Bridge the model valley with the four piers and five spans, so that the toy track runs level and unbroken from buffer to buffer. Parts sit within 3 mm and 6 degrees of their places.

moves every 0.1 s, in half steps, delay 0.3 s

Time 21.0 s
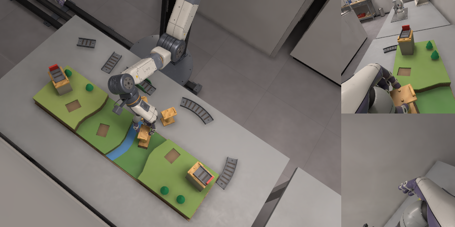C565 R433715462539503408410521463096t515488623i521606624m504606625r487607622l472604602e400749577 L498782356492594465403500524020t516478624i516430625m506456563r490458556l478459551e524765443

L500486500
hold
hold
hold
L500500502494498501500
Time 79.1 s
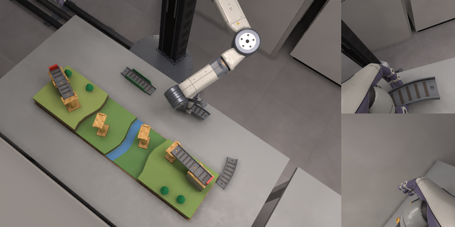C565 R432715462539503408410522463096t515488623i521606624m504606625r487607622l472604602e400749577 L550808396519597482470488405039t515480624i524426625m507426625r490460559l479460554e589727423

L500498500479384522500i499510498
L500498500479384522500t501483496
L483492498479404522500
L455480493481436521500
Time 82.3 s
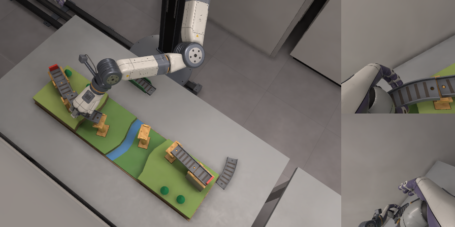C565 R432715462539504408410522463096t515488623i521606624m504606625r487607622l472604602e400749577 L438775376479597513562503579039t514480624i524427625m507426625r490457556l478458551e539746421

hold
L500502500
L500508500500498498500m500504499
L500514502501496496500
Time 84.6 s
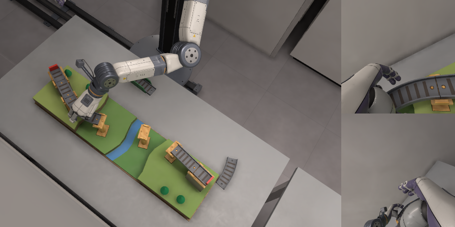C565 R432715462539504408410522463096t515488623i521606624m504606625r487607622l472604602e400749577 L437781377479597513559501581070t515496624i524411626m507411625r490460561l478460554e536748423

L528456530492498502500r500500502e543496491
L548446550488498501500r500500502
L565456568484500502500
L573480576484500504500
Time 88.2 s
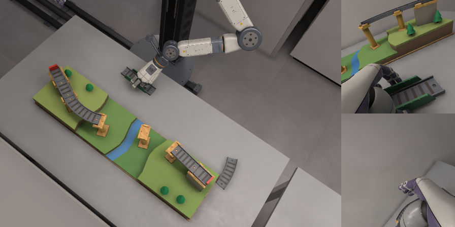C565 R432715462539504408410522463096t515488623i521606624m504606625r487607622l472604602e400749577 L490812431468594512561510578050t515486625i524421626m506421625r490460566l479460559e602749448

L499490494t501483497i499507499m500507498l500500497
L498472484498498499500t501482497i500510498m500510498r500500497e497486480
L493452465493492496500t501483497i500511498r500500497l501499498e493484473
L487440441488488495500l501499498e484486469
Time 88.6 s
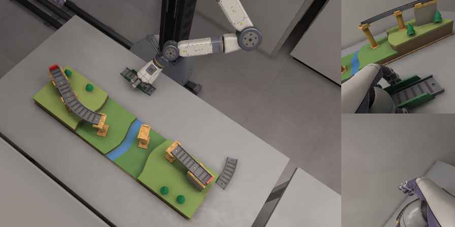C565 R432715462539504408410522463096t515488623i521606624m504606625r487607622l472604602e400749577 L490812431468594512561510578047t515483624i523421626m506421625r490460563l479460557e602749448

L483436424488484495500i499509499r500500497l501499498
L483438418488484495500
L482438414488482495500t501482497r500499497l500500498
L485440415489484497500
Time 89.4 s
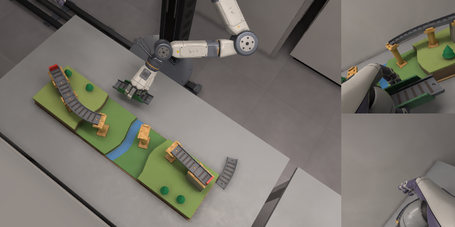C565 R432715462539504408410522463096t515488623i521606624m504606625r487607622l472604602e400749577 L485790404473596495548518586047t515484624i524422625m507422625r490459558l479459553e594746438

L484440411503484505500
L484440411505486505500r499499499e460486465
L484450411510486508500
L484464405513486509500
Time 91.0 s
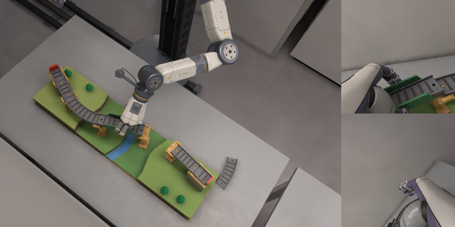C565 R432715462539504408410522463096t515488623i521606624m504606625r487607622l472604602e400749577 L477775361466594498523510597047t515484624i524422625m506422625r490458556l478458551e572745424

L500514500
L500510502
hold
hold
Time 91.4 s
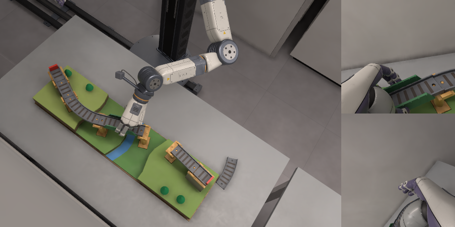C565 R432715462539504408410522463096t515488623i521606624m504606625r487607622l472604602e400749577 L477778362467594498523510597047t515484624i524422625m506422625r490458556l478458551e572746425

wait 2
Lt500491499i500505500m500505499
Lt500501500i500501500m500501500
Lt500502500i500498500m500498500
Lt500504500i500496500m500496500
Lt500509500i500490500m500490500r500501502l500501501
Lr501503503l500502505
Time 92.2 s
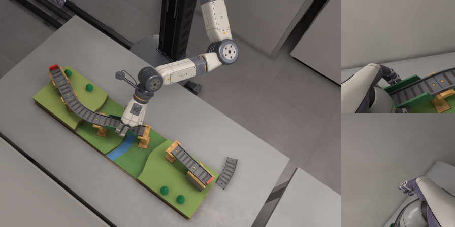C565 R433715462539504408410522463096t515488623i521606624m504606625r487607622l472604602e400749577 L477778362467594498523510597049t515486624i524422626m506422625r490458556l478458551e573747425

Lt500505500i500495500m500495500r500501506l500501504
Lr500501504l501502504
L501488498i500501500r500500503l501501504
L503466497r500500502l501501504
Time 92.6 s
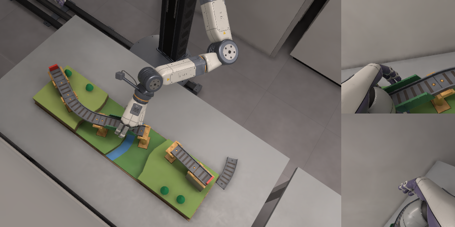C565 R432715462539504408410522463096t515488623i521606624m504606625r487607622l472604602e400749577 L477779362467594498523510597067t515494624i524412626m506412625r490460559l478460554e573747426

L521442493499492496500r500500502
L548432486496482491500r500500502
L573442477493474487500r500500502l500500501
L588466471491468488500r500500502
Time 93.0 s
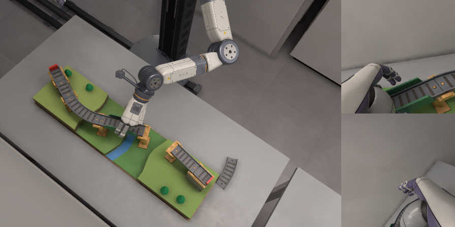C565 R432715462539504408410522463096t515488623i521606624m504606625r487607622l472604602e400749577 L479773361468595497522510597066t515494624i524413626m506412625r490460563l479461559e573745424

L597490469489464488500r500500502e545474505
L601500468489462488500e545474507
L601500466489462490500e544476509
L603500466488462493500e540478510
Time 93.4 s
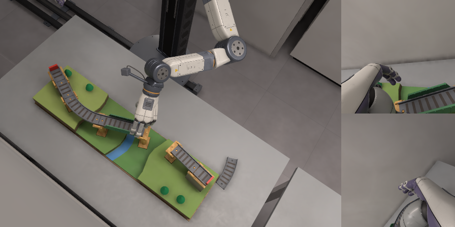C565 R432715462539503408410522463096t515488623i521606624m504606625r487607622l472604602e400749577 L493765357476596487505515599066t515494624i524413626m506412625r490460565l478461559e578740424

L607500465488460495500e540476512
L610502464491460498500
L610502462494460501500
L610502464497462503500
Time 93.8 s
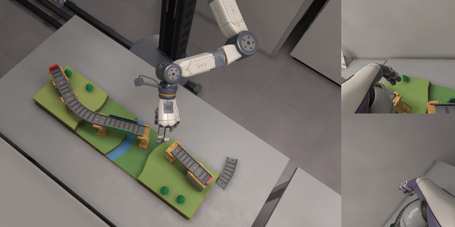C565 R432715462539504408410522463096t515488623i521606624m504606625r487607622l472604602e400749577 L517765348488595473476524594066t515494624i524413626m506412625r490460566l478461560e590734426

L612506461499462504500
L610516462500462508500e525478508
L603536466502464510500
L591556468504470509500
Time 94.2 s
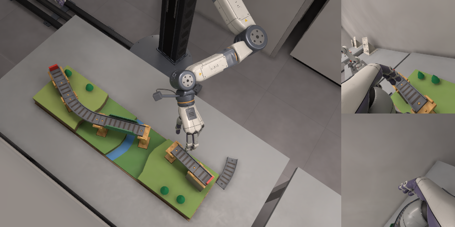C565 R432715462539504408410522463096t515488623i521606624m504606625r487607622l472604602e400749577 L540765340494594468451526584066t515494624i524413626m506412625r490460566l478461560e597729429

L586576472506472509500
L580582473506474509500
L580584473507474511500
L579584471507474511500
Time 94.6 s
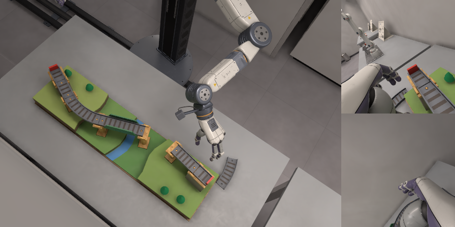C565 R432715462539504408410522463096t515488623i521606624m504606625r487607622l472604602e400749577 L557774334494595469434520573066t515494624i524413626m506412625r490460566l478461560e599729430

L577584472509474510500
L577584472509474510500
L568580476508478508500
L553572482506484507500
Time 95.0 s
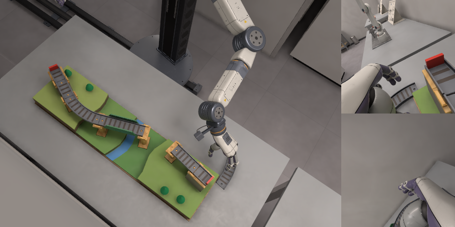C565 R433715462539504408410521463096t515488623i521606624m504606625r487607622l472604602e400749577 L574791329493596473421511560066t515494624i524413626m506412625r490460566l478461560e596736431

L532550488503490503500
L513522495
L501504498500498500500
hold
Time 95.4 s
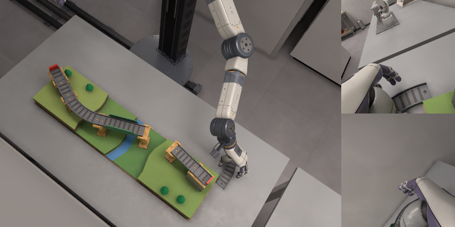C565 R433715462539504408410522463096t515488623i521606624m504606625r487607622l472604602e400749577 L586806325490597477413502549066t515494624i524413626m506412625r490460566l478461560e586742429

hold
L500516500500500498500t500496500i500504500m500504500
L500532502t500495500i500502500m500502500r500500499
L499538502t500496500i500503500m500504500r500499500
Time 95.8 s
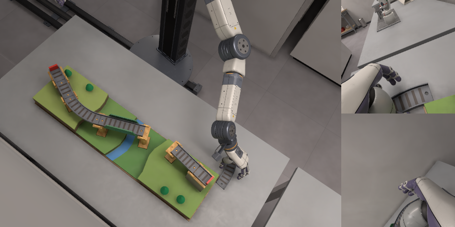C565 R432715462539504408410522463096t515488623i521606624m504606625r487607622l472604602e400749577 L587808324490597477412502547066t515494624i524413626m506412625r490460566l478461560e583743428

L498528500t500495500i500502500m500503500
L500516500t500501500i500500499m500501500r500500501
Lt500501500i500501500
hold
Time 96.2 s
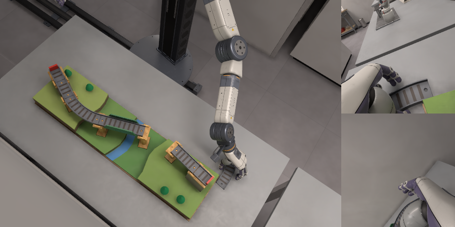C565 R432715462539504408410522463096t515488623i521606624m504606625r487607622l472604602e400749577 L587814324491597477412503547058t515489624i524416626m506416625r490459566l478461560e580745427

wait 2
L500502500
Lt500488500i500512500m500512500
hold
Lt500489500i500511500m500512500
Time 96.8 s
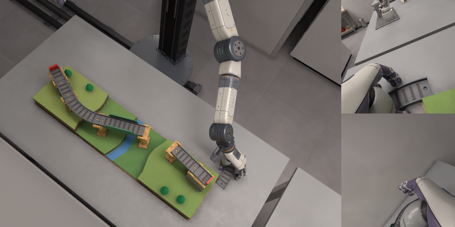C565 R432715462539503408410522463096t515488623i521606624m504606625r487607622l472604602e400749577 L587814324491597477412503547058t515490624i524417626m506417625r490460567l478461560e579745427

Lt500501500i500501500
Lt501495499i499504499m500502499r500500499
Lt501488497i499507498m500504498r500500497l501499498
Lt502481496i499509498m499506498
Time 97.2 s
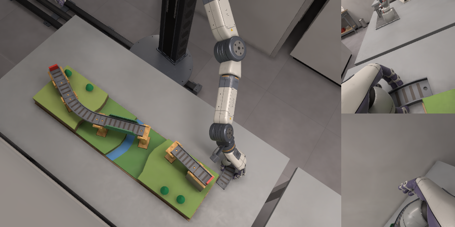C565 R433715462539503408410522463096t515488623i521606624m504606625r487607622l472604602e400749577 L587814324491597477412503547041t515482625i524426626m507426626r490460567l478461560e580745427

Lr500500497l501500497
L500488500i499510498m499508498r500500497l501500497
L500464500t501483497r500500497
L501432506498496500500m500508498r500500497l500500498e550472508
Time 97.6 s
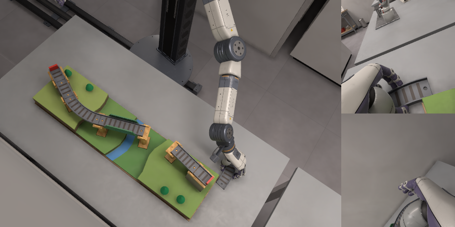C565 R432715462539504408410522463096t515488623i521606624m504606625r487607622l472604602e400749577 L587814324491597477412503547039t515481624i524427625m506426625r490460564l479460557e579745427

L503406518497490503500r500500497l500500498
L502410539495482503500
L503438559493472506500r500499497l500499498
L503478576494464508500
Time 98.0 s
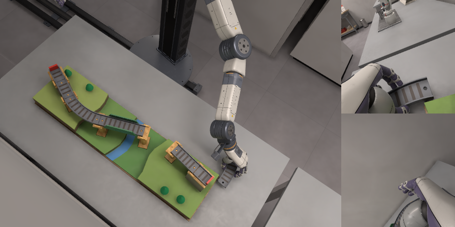C565 R432715462539504408410522463096t515488623i521606624m504606625r487607622l472604602e400749577 L587806325491597476411503546039t515481624i524427625m506427625r490460561l479460555e584743428

L504508581496460507500
L504530581499458504500r499499499l500499499
L506540579503458503500
L503542578506458500500e499528521
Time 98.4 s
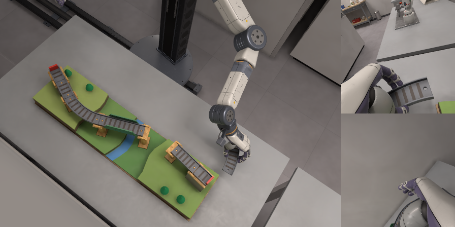C565 R432715462539503408410522463096t515488623i521606624m504606625r487607622l472604602e400749577 L588795337493595470404501527039t515481624i524427625m506427625r491459558l479460552e598737434

L503540576510460498500r500499499l500499499e493528514
L503542567509462496500e486530512
L502544555509470496500
L501536537507480496500
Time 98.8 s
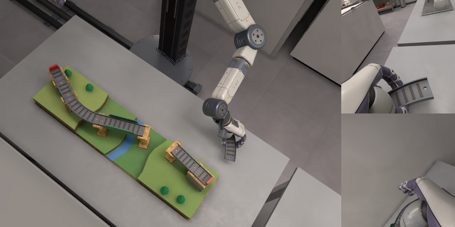C565 R432715462539504408410522463096t515488623i521606624m504606625r487607622l472604602e400749577 L589803353500596470400500499039t515481624i524427625m506427625r490458557l478459552e600742440

L501520518504490499500
hold
hold
L500508500500498502500
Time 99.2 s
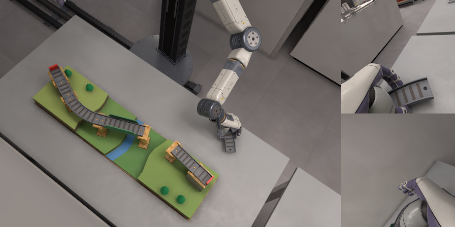C565 R432715462539504408410522463096t515488623i521606624m504606625r487607622l472604602e400749577 L589811363508597476402503480039t515481624i524427625m506427625r490458556l478458551e597748442

L500516500501498504500
L500522500
L502520500
L500512500
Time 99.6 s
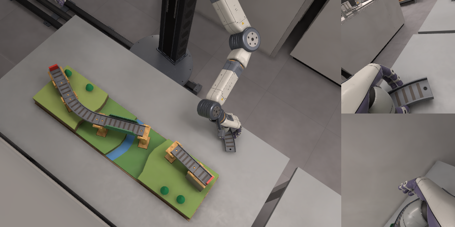C565 R433715462539504408410522463096t515488623i521606624m504606625r487607622l472604602e400749577 L589812363507597476402502479039t515481624i524427625m506427625r490458556l478458551e597749442

L500504500
hold
hold
Lt500491498i500505499m500504499
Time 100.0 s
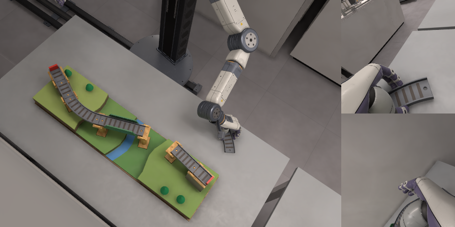C565 R432715462539503408410522463096t515488623i521606624m504606625r487607622l472604602e400749577 L589814363506597477402501479039t515481624i524427625m506427625r490458556l478458551e596750442

Lt500499500i500500501m500500501
Lt500502500i500498500m500498500
Lt500504500i500496500m500495500
Lt500509500i500488499m500488500r500501502l500501501
Lt500510500i500489500m500486501r500503503l501502505
Lt500506500m500485501r500501506l500501503
Lm500489501r500501504l501502506
Lm499492501r500500503
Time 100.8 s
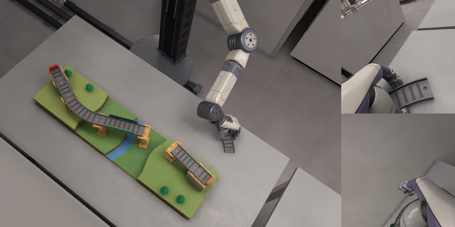C565 R432715462539504408410522463096t515488623i521606624m504606625r487607622l472604602e400749577 L589815363506597477402501479048t515486624i524422625m506424624r490458556l478458551e595750442

Lr500500502
L502482500r500500502l500500502
L502448500m500497501r500500502
L501436498501522496500m500503500r500500502
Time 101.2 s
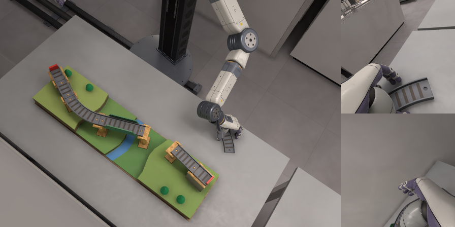C565 R432715462539503408410522463096t515488623i521606624m504606625r487607622l472604602e400749577 L589814363506597477402501479064t514492624i524415625m507412625r490460562l479461557e595750442

L500460500504562484500m500506500r500500502e562444515
L500488502506596476500m500506500e574426522
L500500502508608473500e575414526
L500500500508610475500
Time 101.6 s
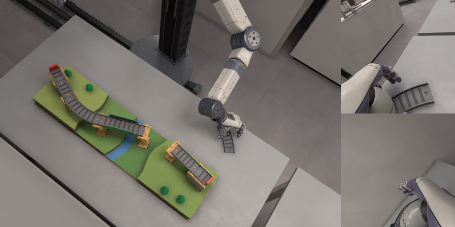C565 R433715462539504408410522463096t515488623i521606624m504606625r487607622l472604602e400749577 L590806363506597477401504489065t514492624i524415625m506410625r490460565l478461559e603743443

L498500499508610475500
L496500499508610475500e551444545
L498500500506608476500e542488566
L502500501506608476500e536506575
